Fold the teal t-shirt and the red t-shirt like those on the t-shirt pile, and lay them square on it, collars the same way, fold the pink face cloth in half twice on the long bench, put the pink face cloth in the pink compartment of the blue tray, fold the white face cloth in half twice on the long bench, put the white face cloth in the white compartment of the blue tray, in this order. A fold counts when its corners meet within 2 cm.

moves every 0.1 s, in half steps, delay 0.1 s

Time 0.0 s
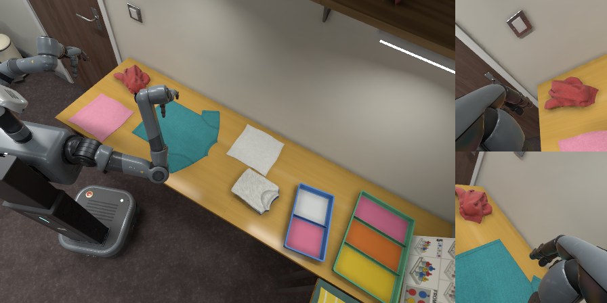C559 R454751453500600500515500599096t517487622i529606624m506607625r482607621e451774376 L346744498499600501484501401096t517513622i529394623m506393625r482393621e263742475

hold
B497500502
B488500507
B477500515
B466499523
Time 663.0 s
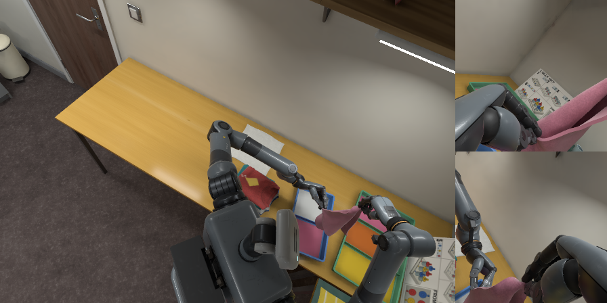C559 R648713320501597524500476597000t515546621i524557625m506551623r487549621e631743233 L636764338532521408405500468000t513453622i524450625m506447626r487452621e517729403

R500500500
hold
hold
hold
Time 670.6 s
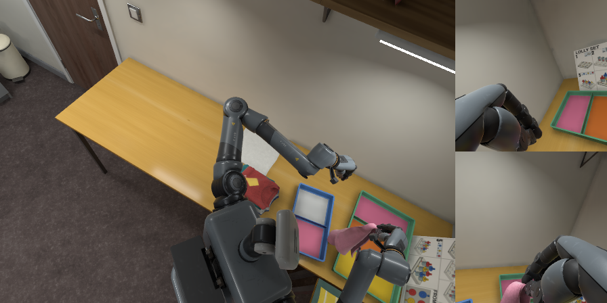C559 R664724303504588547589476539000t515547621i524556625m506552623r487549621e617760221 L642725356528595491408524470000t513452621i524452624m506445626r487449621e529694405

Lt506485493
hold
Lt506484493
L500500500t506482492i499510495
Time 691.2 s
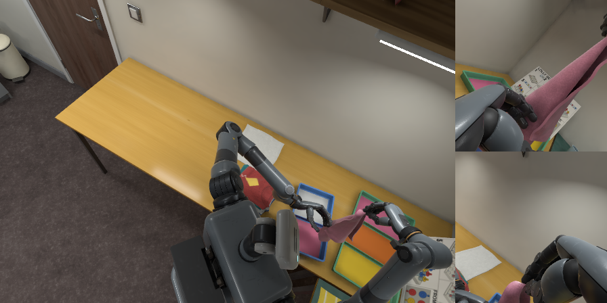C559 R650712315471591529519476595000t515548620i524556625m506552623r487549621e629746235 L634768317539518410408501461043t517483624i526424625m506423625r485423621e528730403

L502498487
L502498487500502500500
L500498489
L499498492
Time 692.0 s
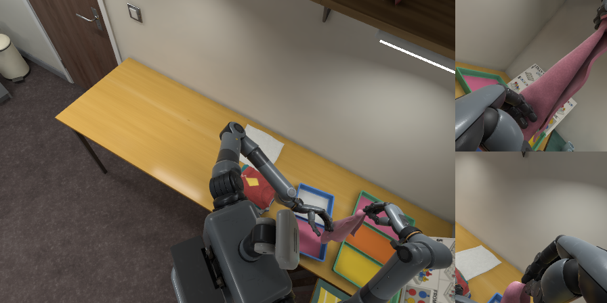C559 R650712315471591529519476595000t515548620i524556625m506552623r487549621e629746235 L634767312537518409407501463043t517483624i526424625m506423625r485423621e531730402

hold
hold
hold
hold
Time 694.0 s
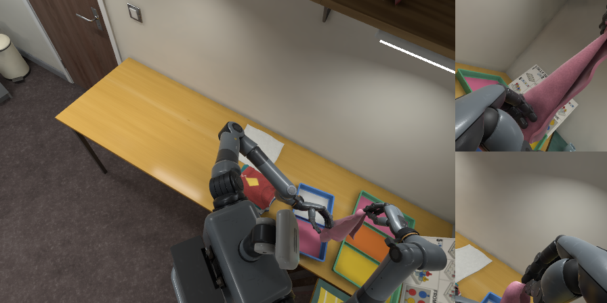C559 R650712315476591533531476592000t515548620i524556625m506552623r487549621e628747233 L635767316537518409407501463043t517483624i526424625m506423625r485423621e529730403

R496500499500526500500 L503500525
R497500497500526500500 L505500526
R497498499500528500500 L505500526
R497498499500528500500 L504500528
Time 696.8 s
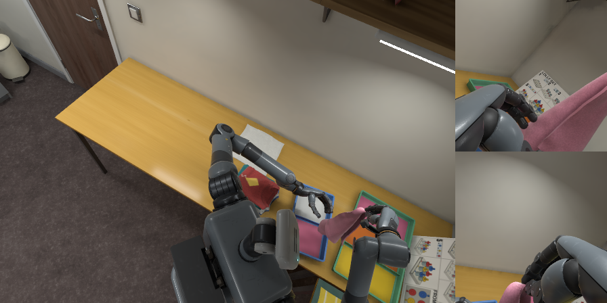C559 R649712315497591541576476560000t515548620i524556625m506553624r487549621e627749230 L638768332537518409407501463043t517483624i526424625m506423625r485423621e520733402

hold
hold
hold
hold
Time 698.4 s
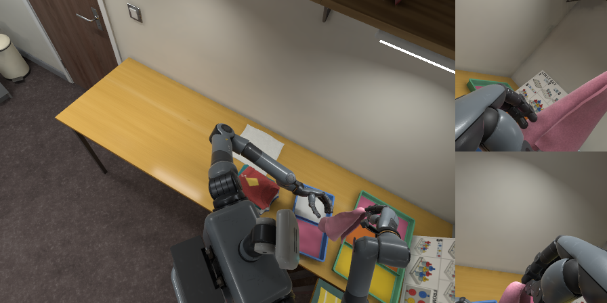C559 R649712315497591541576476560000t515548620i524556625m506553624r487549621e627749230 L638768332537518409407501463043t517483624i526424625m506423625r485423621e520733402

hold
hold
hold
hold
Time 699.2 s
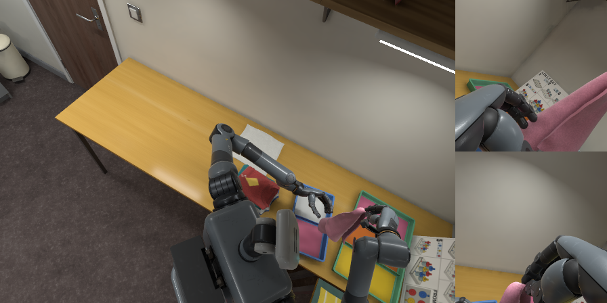C559 R649712315497591541576476560000t515548620i524556625m506553624r487549621e627749230 L638768332537518409407501463043t517483624i526424625m506423625r485423621e520733402

hold
hold
L499500496
L498500490
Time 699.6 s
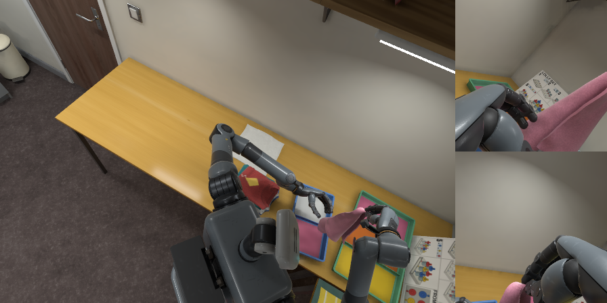C559 R649712315497591541576476560000t515548620i524556625m506553624r487549621e627749230 L638768332537518409407501463043t517483624i526424625m506423625r485423621e520733402

L496498484
L497496480
L496498478
L499498479
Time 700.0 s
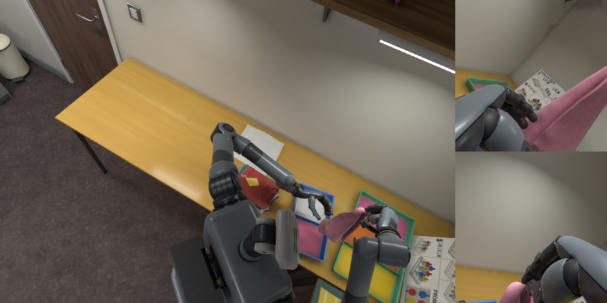C559 R649712315497591541576476560000t515548620i524556625m506553624r487549621e627749230 L637767329537518409407501463043t517483624i526424625m506423625r485423621e522732402

L498500482
L498498484
L498498484
L498498484
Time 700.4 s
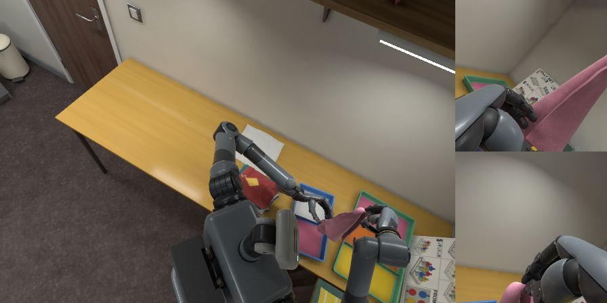C559 R649712315497591541576476560000t515548620i524556625m506553624r487549621e627749230 L637767325537518409407501463043t517483624i526424625m506423625r485423621e524730403

L496500484
L496500484
L496502484
L498500488
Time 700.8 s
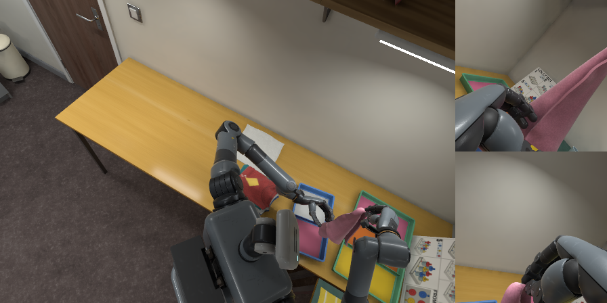C559 R649712315497591541576476560000t515548620i524556625m506553624r487549621e627749230 L636767322537518409407501463043t517483624i526424625m506423625r485423621e527729403

L498500488
L500500487
L500500489
L499500492
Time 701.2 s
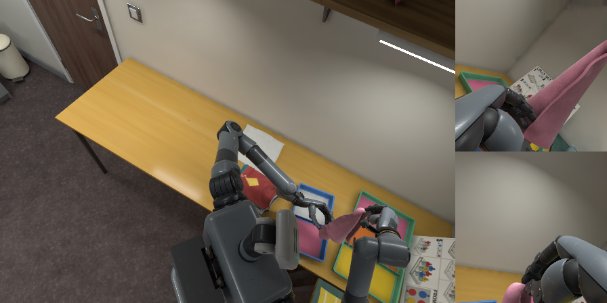C559 R649712315497591541576476560000t515548620i524556625m506553624r487549621e627749230 L636767319537518409407501463043t517483624i526424625m506423625r485423621e528729403

L500500494
L500498494
hold
hold
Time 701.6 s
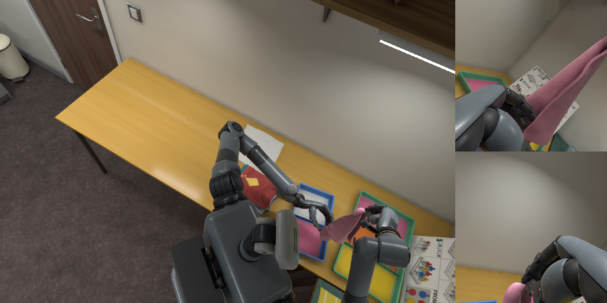C559 R649712315497591541576476560000t515548620i524556625m506553624r487549621e627749230 L636767317537518409407501463043t517483624i526424625m506423625r485423621e530729403

hold
hold
hold
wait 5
L498494501
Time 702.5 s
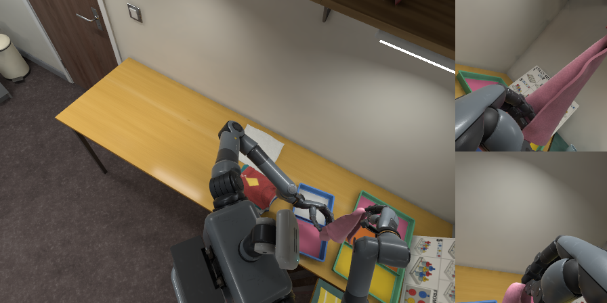C559 R649712315497591541576476560000t515548620i524556625m506553624r487549621e627749230 L636767317537518409407501463043t517483624i526424625m506423625r485423621e530729403

L498488501
L499482498
L499480498
L499476498
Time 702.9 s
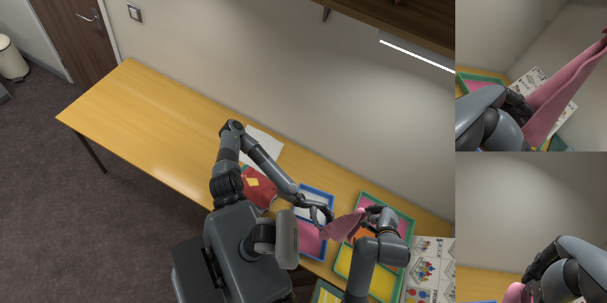C559 R649712315497591541576476560000t515548620i524556625m506553624r487549621e627749230 L636764317537518409407501463043t517483624i526424625m506423625r485423621e530727403

L501474496
L500480494
L499486496
L497496499
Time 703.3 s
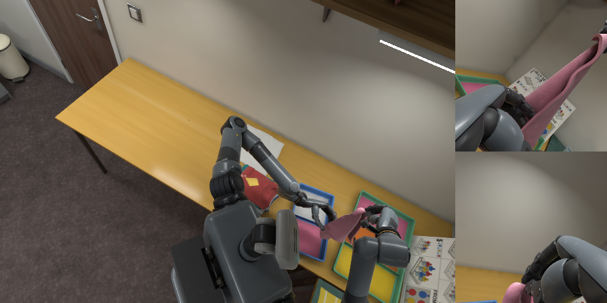C559 R649712315497591541576476560000t515548620i524556625m506553624r487549621e627749230 L636760316537518409407501463043t517483624i526424625m506423625r485423621e531722404

L498506501
L498514501
L497518499
L497518499
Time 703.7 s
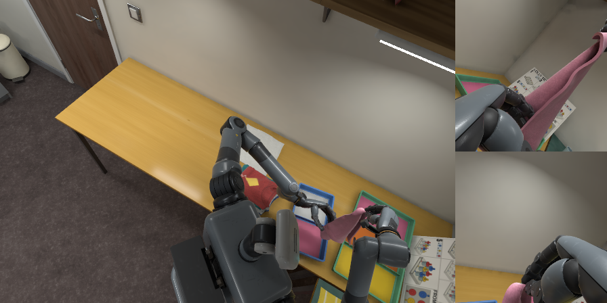C559 R649712315497591541576476560000t515548620i524556625m506553624r487549621e627749230 L635761316537518409407501463043t517483624i526424625m506423625r485423621e531723404

L498520501
L498520501
L498518501
L500514500
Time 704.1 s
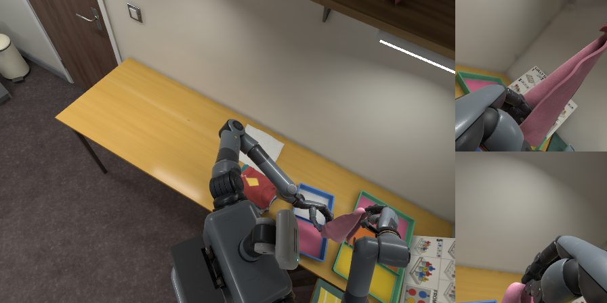C559 R649712315497591541576476560000t515548620i524556625m506553624r487549621e627749230 L635765316537518409407501463043t517483624i526424625m506423625r485423621e530727403

L500510500
hold
hold
hold
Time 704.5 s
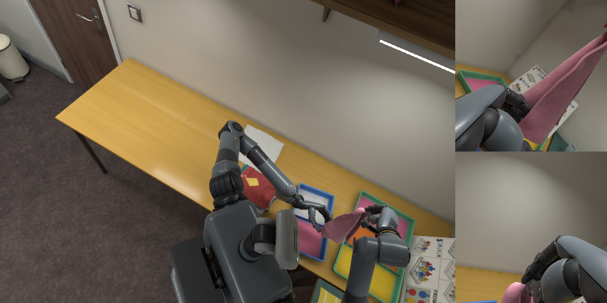C559 R649712315497591541576476560000t515548620i524556625m506553624r487549621e627749230 L635767316537518409407501463043t517483624i526424625m506423625r485423621e529729403

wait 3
Lt500499500i500501500m500502500r500502500
hold
Lt500498500i500502500
L502500499t500497500i500502500r501506500
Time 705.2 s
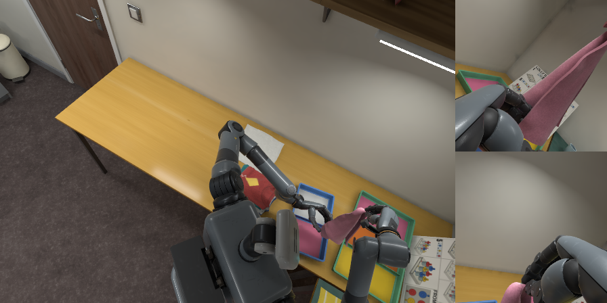C559 R649712315497591541576476560000t515548620i524556625m506553624r487549621e627749230 L635767316537518409407501463041t517482624i526425625m506425625r485425621e529728403

L504500501t501489498i500506499m500503499
L507500502t500497500i500504500m500504500r500503500
L507500502t500496500i500505500m500505500r500503500
L507498502i500504500m500504500r500505500
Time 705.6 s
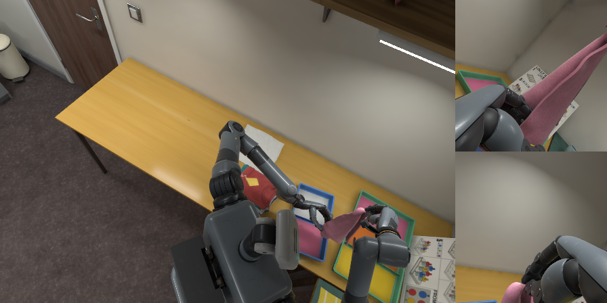C559 R649712315497591541576476560000t515548620i524556625m506553624r487549621e627749230 L636767317537518409407501463030t517476623i526430625m506428624r485430621e530729403

L507498502t500495500i500505500m500505500
L507500502i500505500m500505500r500505500
L507502502t500495500i500504500m500506500r500505500
L508500504i500505500m500505500r500505500
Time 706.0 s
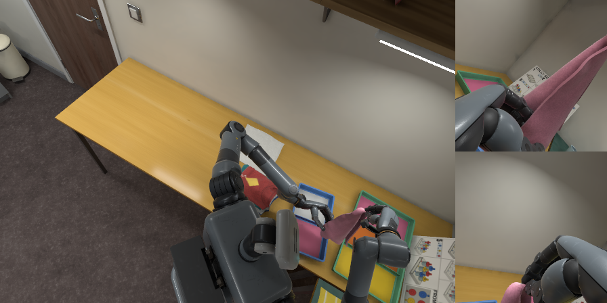C559 R649712315497591541576476560000t515548620i524556625m506553624r487549621e627749230 L638767317537518409407501463020t517472623i525436625m506434624r486436621e531729403

L507500502t500496500i500505500m500505500r500505500
L504500501t500496500i500504500m500505500
L500500500t500496500
Lt500495498i500503499m500501499r500504500
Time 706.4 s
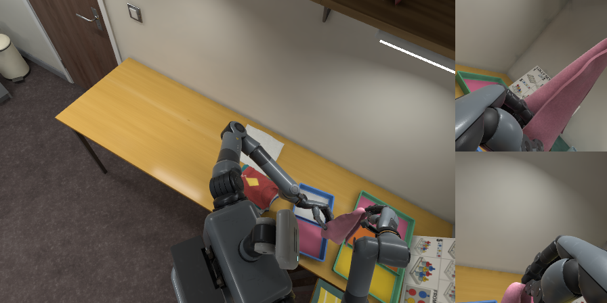C559 R649712315497591541576476560000t515548620i524556625m506553624r487549621e627749230 L639767318537518409407501463010t517467623i525441625m506441625r486441621e532729403

Lt501487495i499508497m500504498r501506500
L500500500t500498500i500503500m500504500r500504500
L501500502i500501501m500503501r501506500
Lt500506502i500497501m500503501r500506500
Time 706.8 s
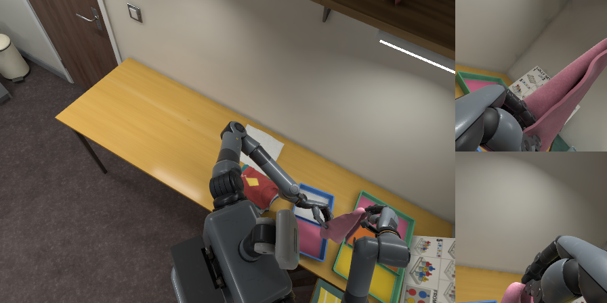C559 R649712315497591541576476560000t515548620i524556625m506553624r487549621e627749230 L639767318537518409407501463002t517462622i524444624m506444624r487446621e532729403

Lm500504500
Lm500505500
Lm500505500
Lt500498500i500501500m500503500r500499500
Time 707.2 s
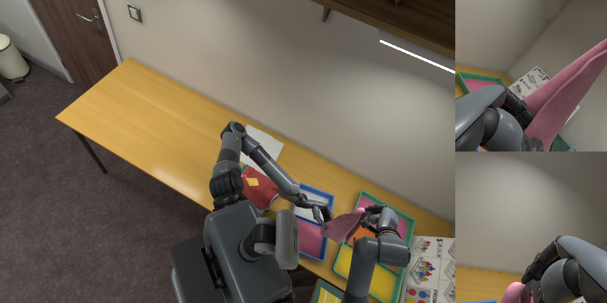C559 R649712315497591541576476560000t515548620i524556625m506553624r487549621e627749230 L639767318537518409407501463005t517467624i525442625m506449625r487452621e532729403

Lt501483495i499509497m500503498
Lt503469487i499517493m500507495
Lt505463481i498520490m500510493r500501500
Lt505466482i499518492m500511494
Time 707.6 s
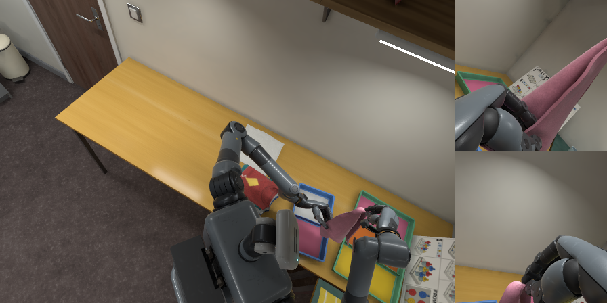C559 R649712315497591541576476560000t515548620i524556625m506553624r487549621e627749230 L639767318537518409407501463000t517462623i524446623m506449624r487451621e532729403

hold
Lt505466482m500512494
Li498519491
hold
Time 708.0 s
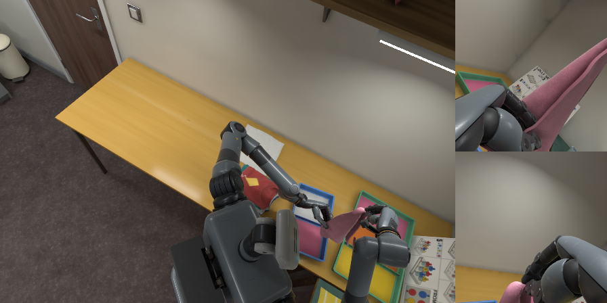C559 R649712315497591541576476560000t515548620i524556625m506553624r487549621e627749230 L639767318537518409407501463000t517461623i524446624m506449625r487452621e532729403

Lt505465482m500513494
hold
Lt505465481i498520490m500513493
hold
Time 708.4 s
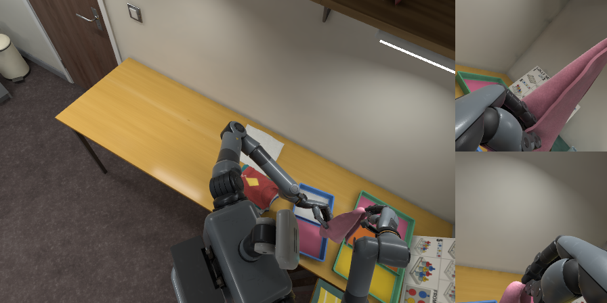C559 R649712315497591541576476560000t515548620i524556625m506553624r487549621e627749230 L639767318537518409407501463000t517461623i524446624m506450625r487452621e532729403

hold
hold
hold
L499500504
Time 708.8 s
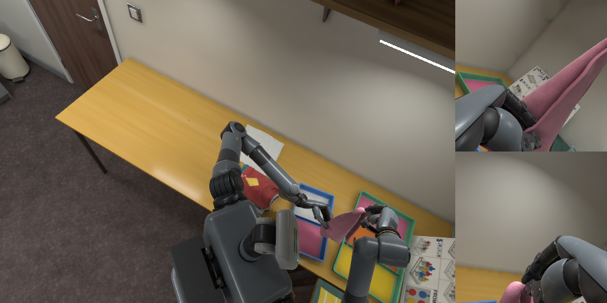C559 R649712315497591541576476560000t515548620i524556625m506553624r487549621e627749230 L639767318537518409407501463000t517461623i524446624m506450625r487452621e532729403

R501502497 L497498510
R503504497 L498496518500502500500
R504504499 L499494526503504501500
R506504500501502502500 L502494533503504501500
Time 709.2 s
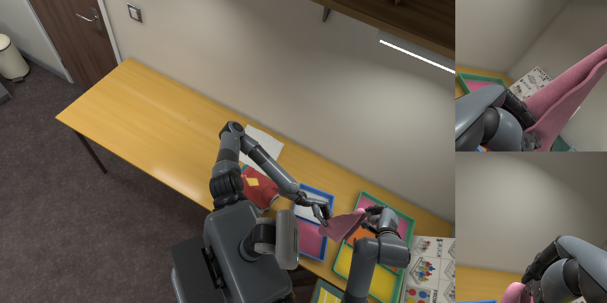C559 R650712315497591541576476560000t515548620i524556625m506553624r487549621e627749229 L639767320536518408407501464000t517461623i524446624m506450625r487452621e530729403

R508504499 L504490539503506501500
R508506499503502501500 L501490544503506501500
R508508499502504499500 L499488545504506501500
R508508499 L501490542504506501500
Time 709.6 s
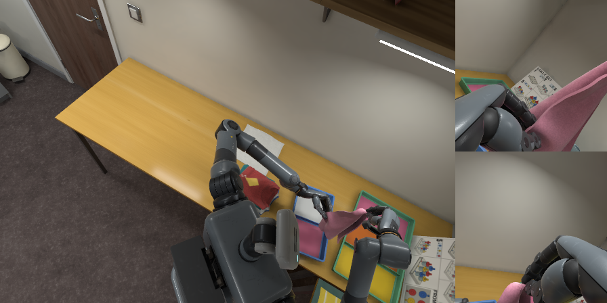C559 R652714315497591542577476559000t515548620i524556625m506553624r487549621e626750229 L639765329532521408405500468000t517461623i524446624m506450625r487452621e526727404

R509506497501504502500 L506488538504506501500
R511506496 L507488536503506501500
R511506496503502501500 L509488535504506501500e496496501
R509504497503502501500 L507488531507508502500
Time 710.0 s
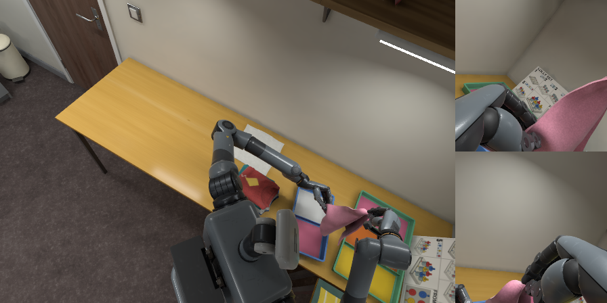C559 R654715314497591542579476557000t515548620i524556625m506553624r487549621e625751228 L640763337527524407404500472000t517461623i524446624m506450625r487452621e522728403

R508504499503504501500 L507484530509508501500
R510504498503504501500 L506482528511508500500
R509506497503504501500 L505478526513510502500
R511506494503504503500 L506476528518510502500
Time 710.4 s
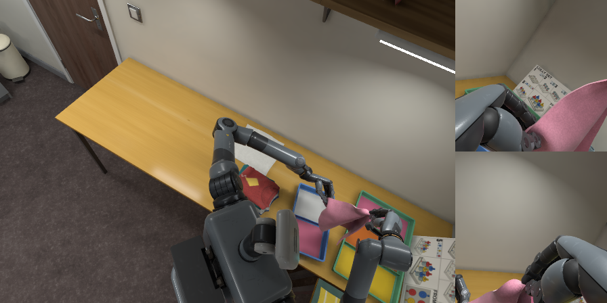C559 R656716314497590544580476555000t515548620i524556625m506553624r487549621e625752227 L641759344522531407403502478000t517461623i524446624m506450625r487452621e522725404

R511506494503504503500 L508474527519510499500
R511504496505504502500 L508472527521510499500
R511504496504504501500 L507472525522510501500
R511506496503504501500 L506472523523508500500
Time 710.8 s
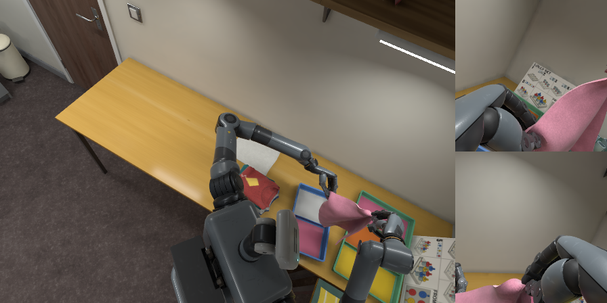C559 R658717313497588547582476552000t515548620i524555625m506553624r487549621e623753226 L642755350515544411401504486000t517461623i524446624m506450625r487452621e524719405

R511506496503506503500 L505472519523508498500
R511506496 L504472518522508496500
R511504494505504502500 L504472516522506496500
R509504495 L504474511523502498500
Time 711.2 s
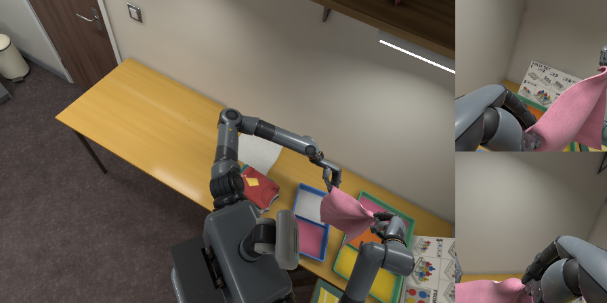C559 R661719312497587549584476549000t515548620i524555625m506553624r487549621e622755225 L643749354510558419401507492000t517461623i524446624m506450625r487452621e526712406

R509506495503504501500 L503474508523500498500
R509508495503504501500 L501474504520500497500
R509506495505502502500 L500476500520498497500
R507506495505502502500 L502476499522494496500
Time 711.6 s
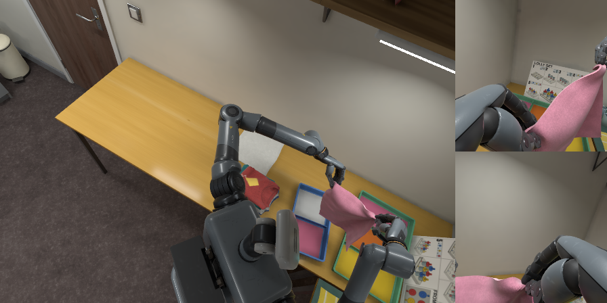C559 R663720311497586551586476546000t515548620i524555625m506553624r487549621e621756225 L644744356511570429401510494000t517461623i524446624m506450625r487452621e526706406

R506508493 L502474499524494495500
R506508493504502501500 L500474500524492495500
R508506493504502501500 L499474498524490495500
R507506491504502501500 L501474497524490495500
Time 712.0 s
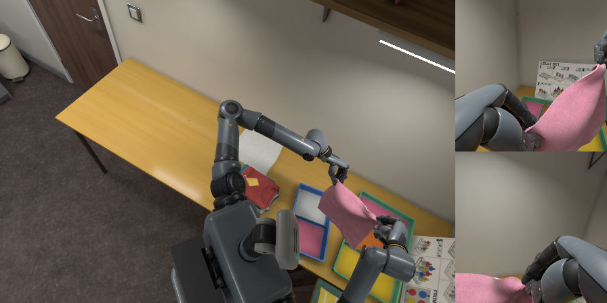C559 R664721310497584554586475544000t515548620i524555625m506553624r487549621e619758223 L644739357517581444401514491000t516461623i524447624m506450625r487452621e525700406

R507508491504502501500 L503474497526490495500
R506508493504502501500 L504476499526488495500e502488499
R506506493504502501500e489510500 L503474497524488495500e506488498
R508506493504502501500 L503476497522488496500
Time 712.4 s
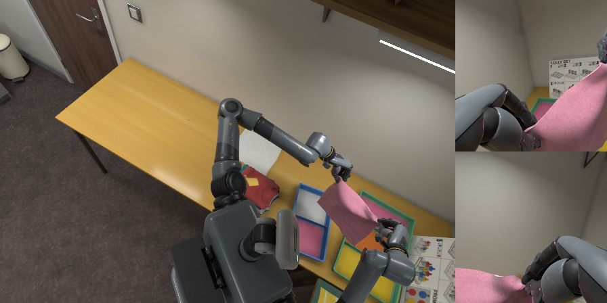C559 R666723309497582557587474542000t515548620i524555625m506553624r487549621e616760222 L645734357524589461403519486000t516460623i524447624m506450625r487452621e524697406

R508506493504502501500 L504478499523486498500
R506504493 L505476496523486498500
R504506494502502499500 L503478497520488497500
R504506492504502499500 L502482495518490498500
